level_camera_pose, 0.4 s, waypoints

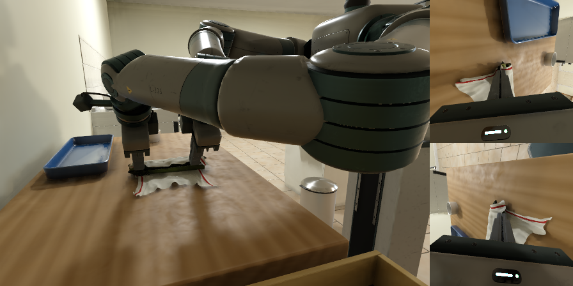R -55 195 619, -19 78 60, 24 63 -74, 2. L -188 194 586, -19 78 60, -24 -63 74, 2. Base. Camera 235, 0 24 97, 100 2 0
R486549405481578560524563426002 L453549396481578560476437574002 B500500500

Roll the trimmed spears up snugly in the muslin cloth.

R486550405481576562523565427000 L453549396481577561477436573000
